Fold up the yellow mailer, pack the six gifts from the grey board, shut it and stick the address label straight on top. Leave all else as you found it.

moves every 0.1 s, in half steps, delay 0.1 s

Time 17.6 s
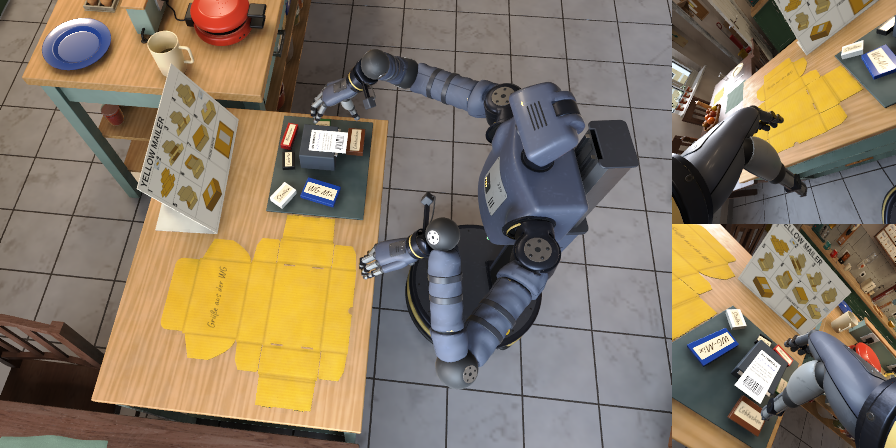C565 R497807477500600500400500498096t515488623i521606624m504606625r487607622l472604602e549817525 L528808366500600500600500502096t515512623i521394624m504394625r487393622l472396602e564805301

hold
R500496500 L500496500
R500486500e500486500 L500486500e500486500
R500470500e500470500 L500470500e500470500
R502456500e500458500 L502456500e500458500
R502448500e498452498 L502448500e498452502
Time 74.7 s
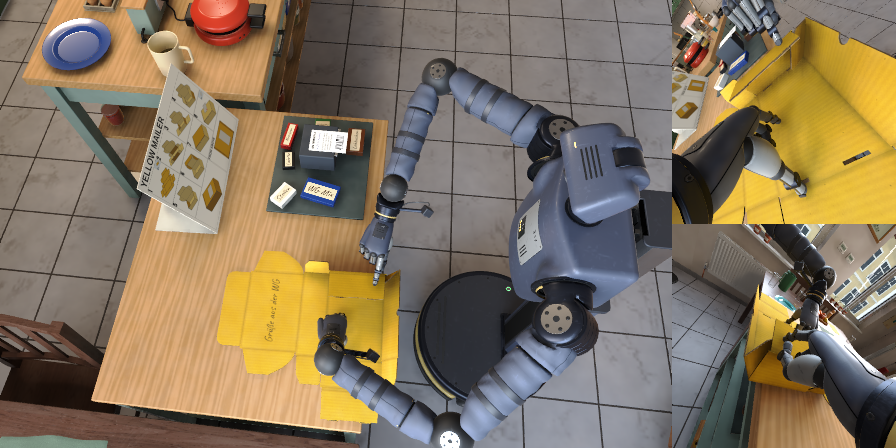C565 R524841381490596475464473410000t533578594i529610621m505540564r490538559l479538555e566769481 L497858332499600498494498400073t515512623i515393623m506457574r491460566l479461560e557803266

R507428514508518494500i500499500 L504476492494500498500e498486492
R501446470514524491500 L495460472500490498500i502508502
R495466430516526491500i500502500 L486456453508480500500i499498499
R490486408515528489500i500502499 L481468437516474499500i498493498
R485502405513526487500 L479482431518470497500i498492498
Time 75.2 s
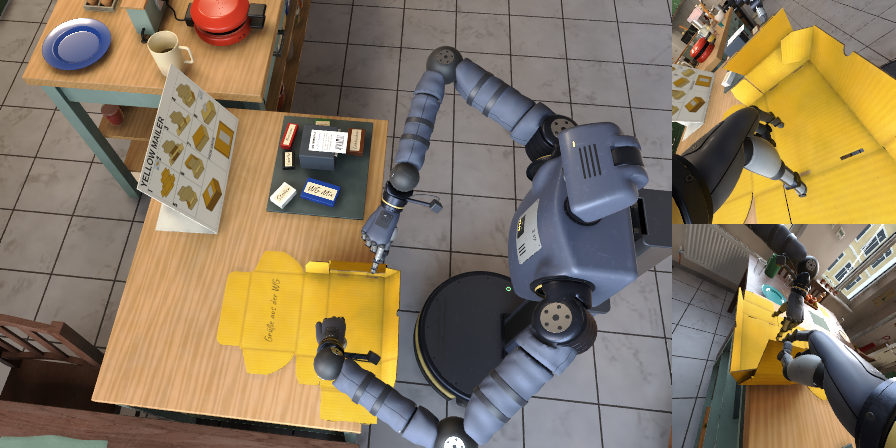C565 R524825377492599487445484418000t533578594i529609622m505540564r490538559l479538555e561762475 L495849325500600501504501400068t515512623i517401625m506457574r491460566l479461560e561799259

R482518409508522490500 L478492427518468497500
R480530417504518490500e451516406 L478494427520470499500
R480536423504516490500 L476498423520470499500
R482538427504514490500 L472504419520470499500
R485532439502512492500 L468518417520472499500
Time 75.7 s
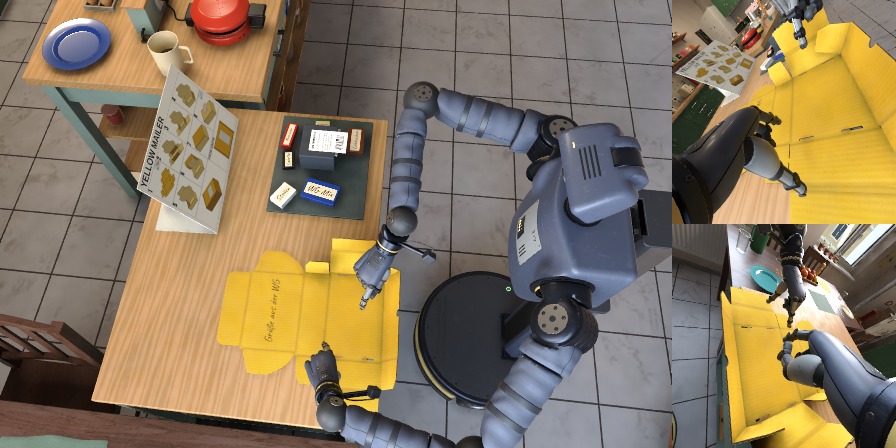C565 R520830356500600494431496428000t533578594i528610621m505540564r490538559l479538555e550765454 L490847308500599517529516406072t515512623i515394624m506457574r491460566l479461560e568798253

R488526455500510494500 L468528415520476501500
R493514478500506498500 L466534418518480501500e495516512
L466534422516482501500e481516523
L471528433514484503500e475514525
L481530447510488502500
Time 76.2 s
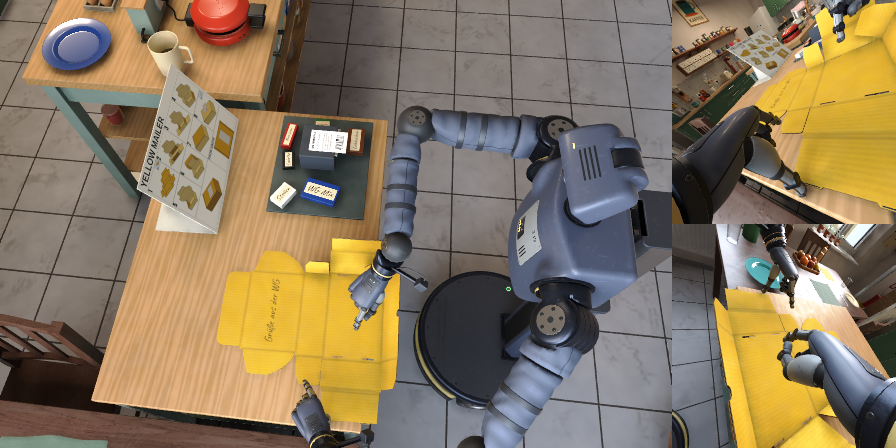C565 R518836346504600495426500433000t533578594i529610621m505540564r490538559l479538555e547770443 L479853285493593536549534420071t518511623i515395624m506457574r491460566l479461560e567802256

L488532469t494503499
L492516490
R500500498 Lt499501500
Lt500501500
L504496502
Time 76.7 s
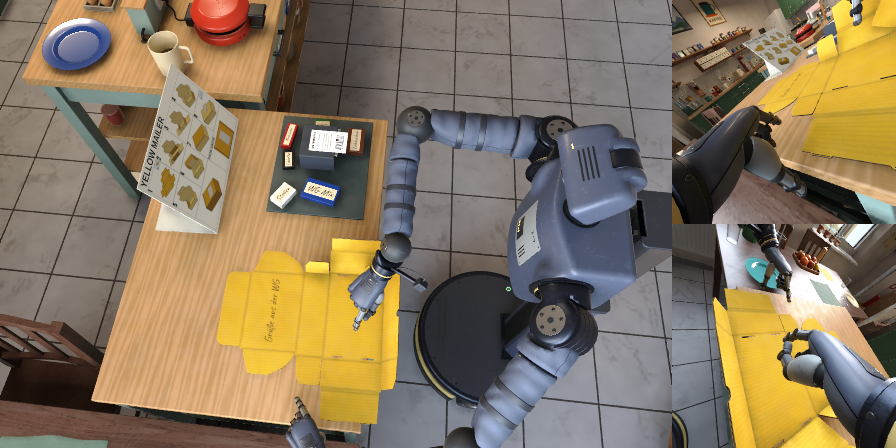C565 R517836346504600495426500433000t533578594i529610621m505540564r490538559l479538555e547770443 L477858279492592538552537423072t515512623i515395624m506457574r491460566l479461560e565804258

hold
hold
R502502500 L500502500
hold
R502498502
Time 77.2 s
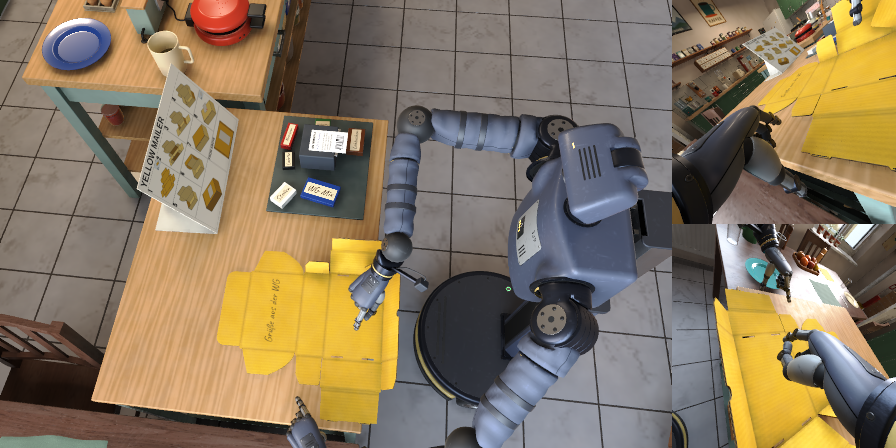C565 R518836346504600495426500433000t533578594i529610621m505540564r490538559l479538555e547770443 L478858279492592538552537423072t515512623i515395624m506457574r491460566l479461560e565804258

hold
hold
Rt500499503m500500501
Rt499485515i498499501m500498511r500499503l500499501
Rt494456530i495498503m500510541r500498526l501495513
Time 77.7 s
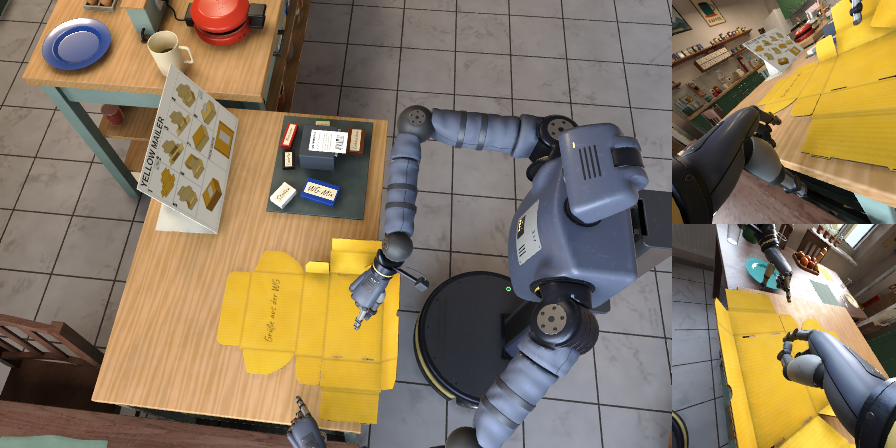C565 R518836346504600495426500433000t533577596i528610621m505540565r490538559l479538555e547770443 L478858279491592538552537423072t515512623i515395624m506457574r491460566l479461560e565804258

Rt487430527i493494504m499541556r497526558l499505539
Rt487434514i495497502m499564545r496555557l495539551
Rt488452499m499554519r498562532l494571530
Rt493476495l496556507
Rm500510499r501517498l498524495
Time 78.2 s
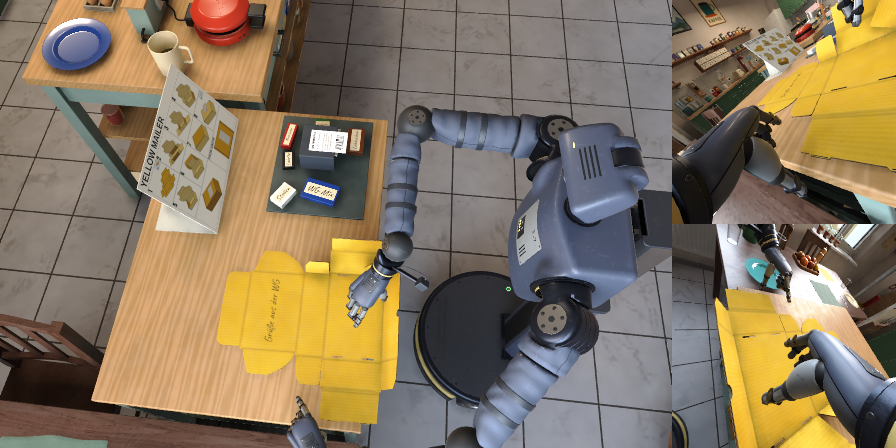C565 R518836346504600495426500433094t517494625i521606624m504601626r487592624l474589609e547770443 L478858279491592538552537423072t515512623i515395624m506457574r491460566l479461560e565804258

Rt499496499r500511498l499509496
Lt505497501i500497499m500500501
Lt534476502i503487494m500501515r499501505l500500501
Lt557446489i506478488m498472545r498491535l500500514
Lt551421469i509468477m497419544r493449554l493478540
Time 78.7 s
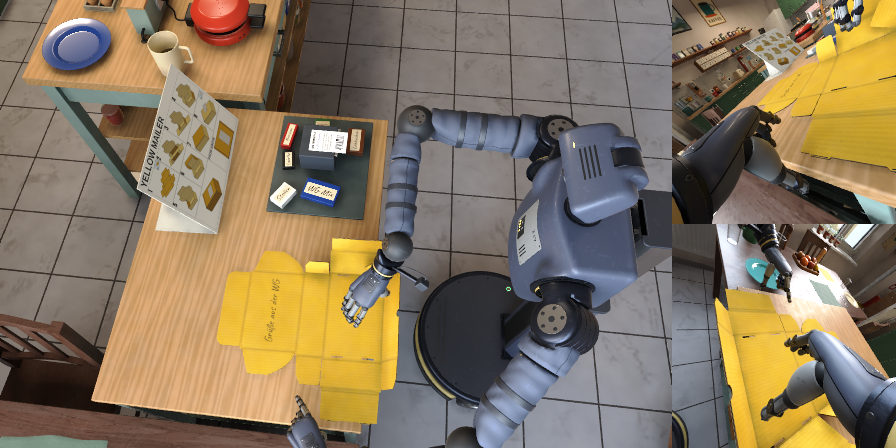C565 R518836346504600495426500433096t515488623i521606624m504606626r488606622l472604602e547770443 L478858279491592538552537423067t527506625i516390622m506458579r490460567l479461560e565804258

Lt527403454i508475481m499399512r493405530l481435536
Lt509406454i505486487m501426485r495413498l479424511
R507496518 L500482552t501414453i502494494l488443485
R507496530 L499478566t505432462i501499498m500494495l497479486
R504498540496502500500 L504492548t487481491i502503503m500525514r500507505l501495495
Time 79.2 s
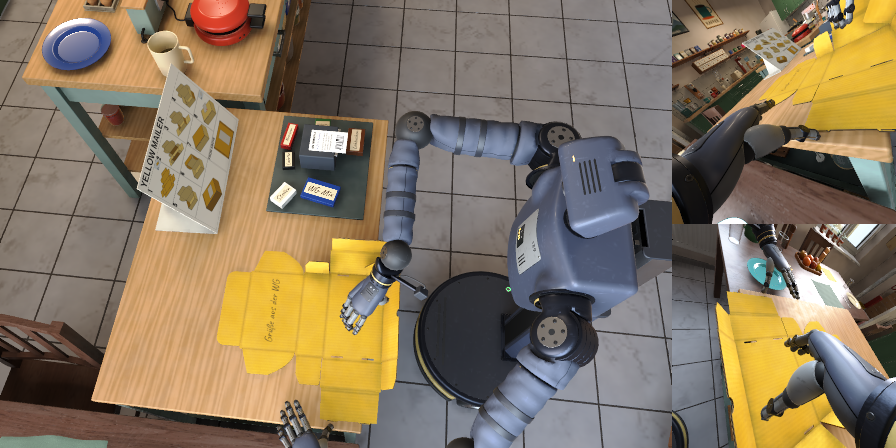C565 R518836341505600497426501433096t515488623i521606624m504606626r488606622l472605602e547770444 L477858273492591540549539422055t575427595i526361603m504353609r483364606l459386594e564803259

R501502526 L507494524t487507512i503511510m500580512r503554517l502517511
R500502502 L506498502t479512513i502523517m501601471r506594490l511561511
R501502474502498500500 L503506476t475513507i501522514m501572444r506583449l517579478
Lt480510503i501513507m501526452r504542443l514556453
R499502478 L499510480t490503498i500507503m500503480r501507469
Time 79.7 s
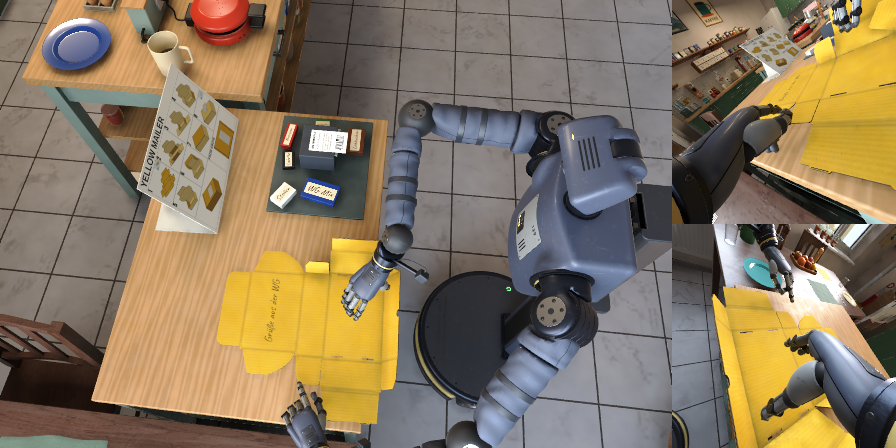C565 R518836347504600494426499433096t515488623i521606624m504606626r488606622l472605602e547770443 L478857280492592538552536422000t539418594i529384619m505460578r490463580l473458585e565804258

Lt497502500i500505502m500500493l503501486
L501490518t500502500m500499495r500499495l501499495
R501508516t500502501i500498501m500499500r500497500l500498501 L503500516m500499496
R500528502t500510503i500494502m500497500 L502516500r500500498l500500498
R500550490t500505501i500495501m500495500r500495500l500497502e500524492 L501526488502498500500t499501501r500499499l500500499
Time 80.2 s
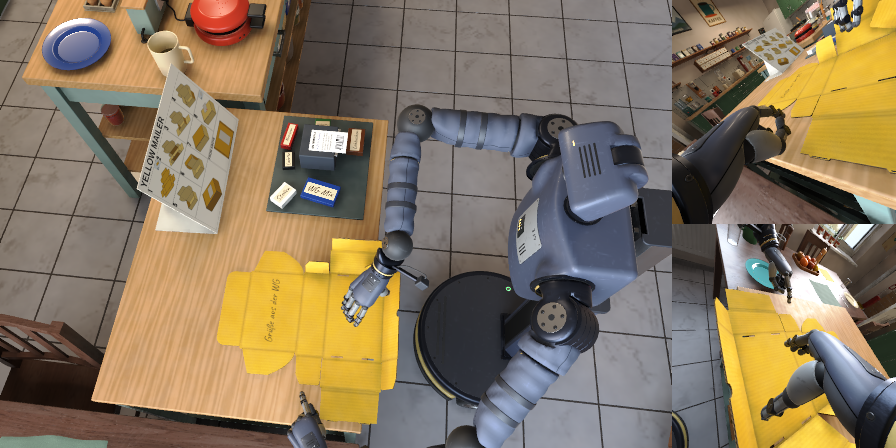C565 R518837347504600494426499433096t515489623i521605624m504606625r488605622l472603603e547772443 L478858280491592538552537423000t533422594i529390621m505460564r490463560l478463555e565804259

R500562490t500504501i500495501r500495500 Lr500499499
R502566500t500502500i500496500m500495500r500495500l500493503
R504566506i500496500m500495500r500495500l500497501
R502556504i500497500m500495500r500496500l500499501
R502542498i500498500m500496500l500499501
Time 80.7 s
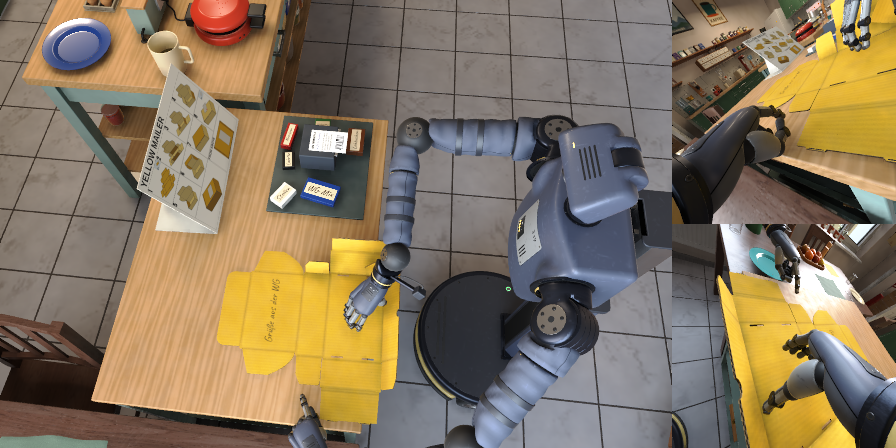C565 R518852346505600495426500433087t515495625i521597626m504599625r488598622l472597606e548780441 L478860279491592539553537424000t532422595i529390622m505460564r490462559l478463554e565805259

R502526496500498504500 L500502496
R504514500502498508500t500501500i500498500
R506512502503500512500t501516502i500491501m501496501e500506494
R506512502503500516500t501530501i500484500m501492500e502512498
R506512500503500518500t501531501m500491500
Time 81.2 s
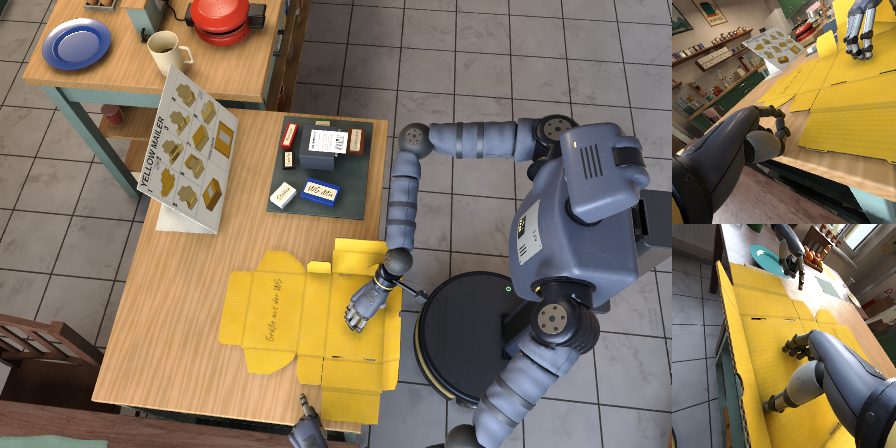C565 R518856345497600496426495433079t514498625i521589626m504594625r488595622l472596607e548784440 L478860279491592539552537423000t532422595i529390622m505460564r490462559l478463554e565805259

R504512500503500520500t502527499
R500514500501500518500t502515497i500502500m500498500
R496514502501500512500t501503498i500506500m500501500
R494514502500500506500t501496499i500508500m500503500 L498508506
R494512502t500493500i500507500m500504501 L499516518
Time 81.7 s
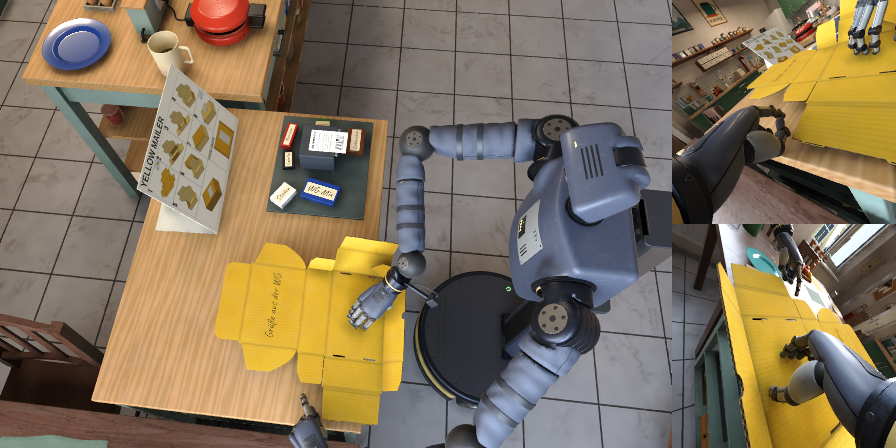C565 R519856345484599498428486432054t515516625i521582626m504588625r488595622l472596607e549787440 L478860279491592539552537423000t532422595i529390622m505460564r490462559l478463554e565805259

Rt500491500i500506500m500505501 L499518530
R496512504t500490500i500505500 L500512540
Rt500490500m500503500 L504508544t501500500
Rt500490500i500502500 L506506542
R498514506500502498500t500486499i500503499m500502500 L504504532
